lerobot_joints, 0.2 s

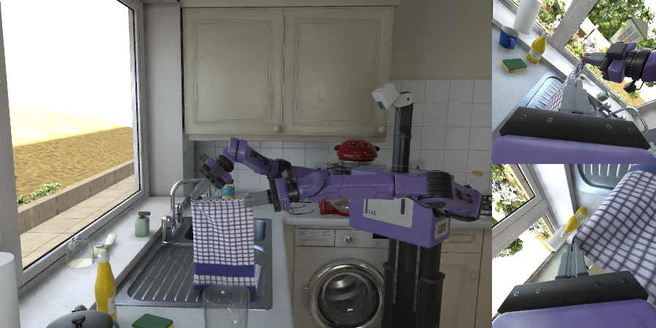R joints 102 31 103 52 -95 -76 -12, 791 -288 339, 78 -5 -62, -51 53 -68, 2. L joints 111 8 74 72 -125 -21 -78, 685 -155 328, 71 -67 -21, -51 -70 49, 3. Torso joints 778. Camera 1502 753 634, -66 -74 -15, -75 66 0
{"right_j1.pos": 101.7, "right_j2.pos": 30.5, "right_j3.pos": 102.6, "right_j4.pos": 52.3, "right_j5.pos": -94.5, "right_j6.pos": -75.8, "right_j7.pos": -12.1, "right_grip.pos": 2, "left_j1.pos": 111.2, "left_j2.pos": 8.0, "left_j3.pos": 74.0, "left_j4.pos": 71.7, "left_j5.pos": -125.4, "left_j6.pos": -20.7, "left_j7.pos": -77.7, "left_grip.pos": 3, "t1.pos": 778.2}

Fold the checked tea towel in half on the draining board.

{"right_j1.pos": 101.7, "right_j2.pos": 28.7, "right_j3.pos": 101.9, "right_j4.pos": 49.9, "right_j5.pos": -94.3, "right_j6.pos": -75.9, "right_j7.pos": -15.1, "right_grip.pos": 2, "left_j1.pos": 110.5, "left_j2.pos": 8.3, "left_j3.pos": 73.8, "left_j4.pos": 71.8, "left_j5.pos": -127.6, "left_j6.pos": -20.8, "left_j7.pos": -77.9, "left_grip.pos": 1, "t1.pos": 778.2}
